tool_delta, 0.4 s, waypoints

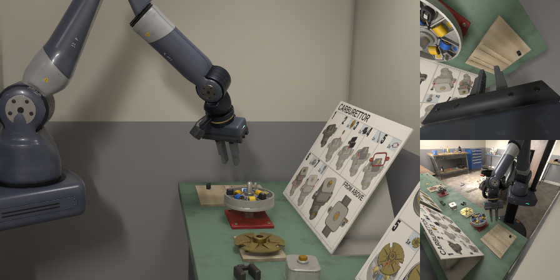R 59 332 1379, 22 90 38, -87 1 48, 22. Camera 1276, 0 20 98, 100 -2 0

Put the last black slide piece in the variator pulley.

R459575539487497475500
